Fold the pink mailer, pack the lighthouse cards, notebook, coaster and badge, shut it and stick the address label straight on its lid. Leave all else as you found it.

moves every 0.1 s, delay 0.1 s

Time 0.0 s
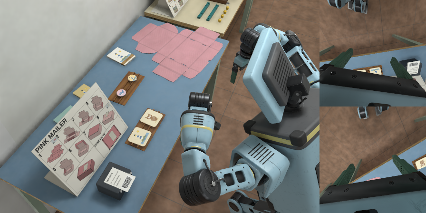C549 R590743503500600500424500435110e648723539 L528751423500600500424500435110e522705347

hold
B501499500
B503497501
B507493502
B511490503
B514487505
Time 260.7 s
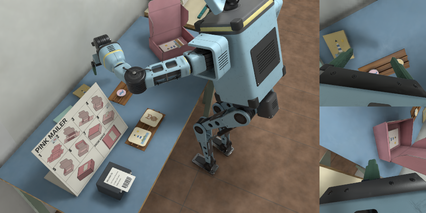C549 R568779666446579471431438462000e674723678 L417783556491599514588501548110e468732487

L477503485501485501500
L486502491501491501500
L495501497
hold
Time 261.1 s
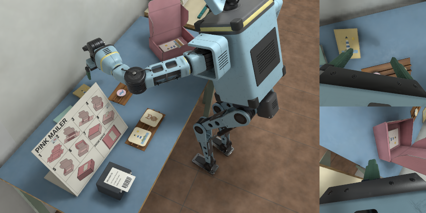C549 R568779666446579471431438462000e674723678 L410784552489598514578500562110e468732487

hold
L492502494500497500500
L484505487500493500500
L481507484501492501500
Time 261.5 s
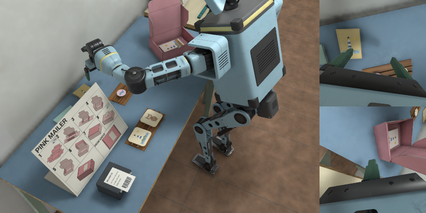C549 R568779666446579471431438462000e674723678 L407784550488598514576500565110e468732487

L482509485501492501500
L483510485501492501500
L484511486501492501500
L484512486501492501500
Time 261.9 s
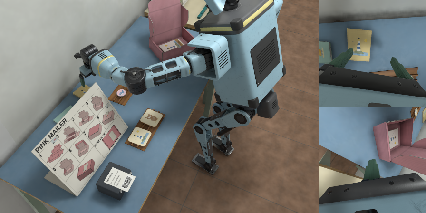C549 R568779666446579471431438462000e674723678 L399788543486598514568500573110e468734487

L485514486500493501500
L485515487500494501500
L485517488500495501500
L490519491500497501500
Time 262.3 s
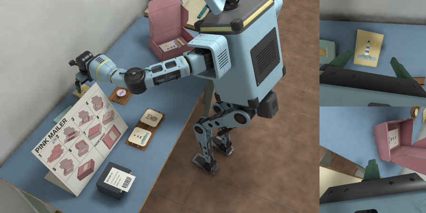C549 R568779666446579471431438462000e674723678 L393794537483598513560500580110e467735489

L495521495500498500500
L498523498
L499523501
L500514501
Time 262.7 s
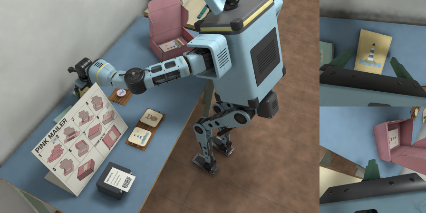C549 R568779666446579471431438462000e674723678 L391804535483598513558500581110e467739493

L500504500
hold
hold
L500500500500500500494
hold
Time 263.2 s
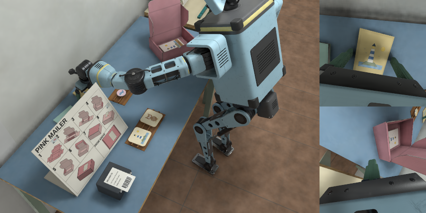C549 R568779666446579471431438462000e674723678 L390806536483598513558500581110e467740493

hold
L500500500500500500494
hold
L500500500500500500494
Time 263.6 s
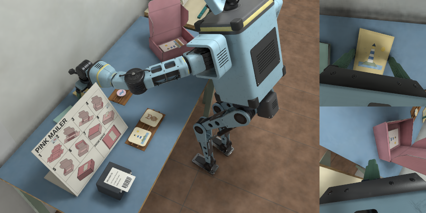C549 R568779666446579471431438462000e674723678 L390806536483598513558500581098e467740493

hold
L500500500500500500494
hold
hold
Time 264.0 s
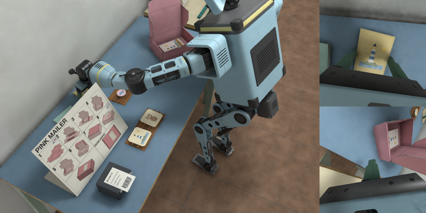C549 R568779666446579471431438462000e674723678 L390806536483598513558500581090e467740493

hold
L500500500500500500494
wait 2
L502484501500501500500
L505468504500503500500
L513462512500505500500
L521468521500508500500
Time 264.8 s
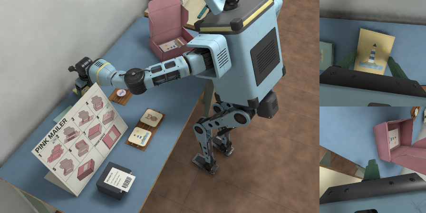C549 R568779666446579471431438462000e674723678 L391800536483598513560500580090e467738491

L524475523500511500500
L525481522500513500500e501491492
L526485521500515499500
L527487521500516499500
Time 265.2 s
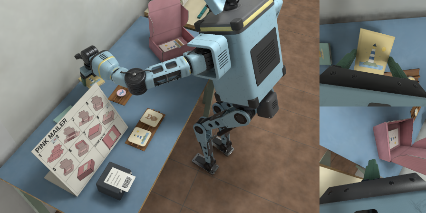C549 R568779666446579470431438462000e674723678 L401788545484598515571501570090e468734486

L528489520500516500500
L529489521500516500500
L529490522500516499500
L529492522500516499500
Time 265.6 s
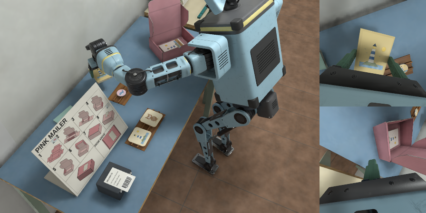C549 R568779666446579470431438462000e674723678 L413783554488598518586501551090e468732484

L530494522500515500500
L531495522500516500500
L532496521500516500500
L532496521500516499500
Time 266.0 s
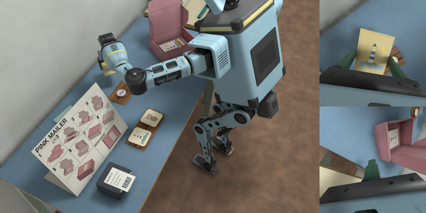C549 R568779666446579471431438462000e674723678 L426780563493598520595501530090e468732485

L532496521500516499500
L532496521500516500500e497498507
L533496519500515500500
L534496518500515500500
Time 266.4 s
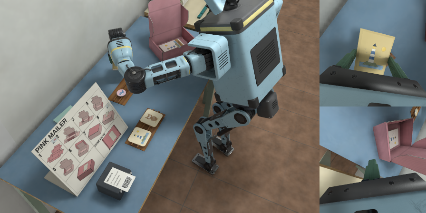C549 R568779666446579471431438462000e674723678 L440779572498598521600501506090e467732488

L534497518500516500500
L534499519500516499500
L535499519500516499500
L536499519500516500500
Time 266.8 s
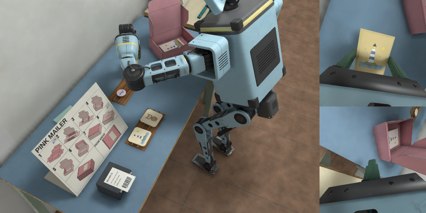C549 R568779666446579471431438462000e674723678 L455778580503598520598501483090e466733493

L536499518500516500500
L536499518500515500500
L535499519500515500500
L535499520500516500500
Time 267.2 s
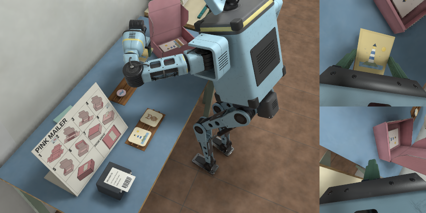C549 R568779666446579471431438462000e674723678 L471777587508598519592501460090e465735501

L536500520500516499500e499501526
L536501520500516499500
L537500520500516500500
L538501520500516500500
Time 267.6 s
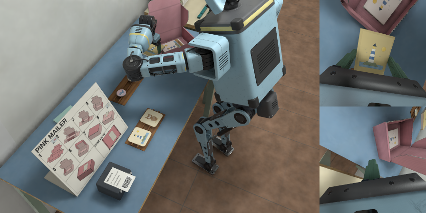C549 R568779666446579471431438462000e674722678 L486777596512598517580500439090e464736512

L536500521501515500500
L535501523500515500500
L533500526500513500500
L532500528500510500500
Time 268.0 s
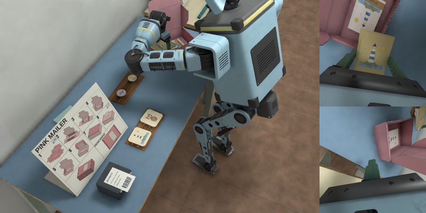C549 R568779666446579471431438462000e674722678 L502778605516598513563500423090e466738527

L530501530500508500500
L528502532501507499500
L521504532501506499500
L513508533500504500500
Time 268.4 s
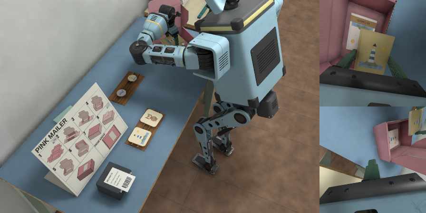C549 R568779666446579471431438462000e674722678 L516778618518598511552500415090e471739544

L502514536
L494519536
L493524524501500500500
L497526510
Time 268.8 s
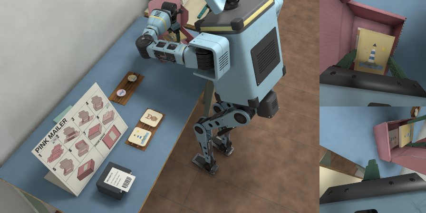C549 R568779666446579471431438462000e674722678 L518784633518598510549500413090e478740557

L499526502
L499525500
L499522500
L500518500
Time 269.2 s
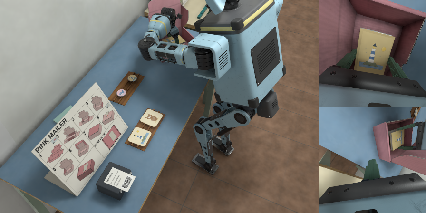C549 R568779666446579471431438462000e674722678 L517795635518598511549500413090e480745557

L500513500
L500509500
L500504500
hold
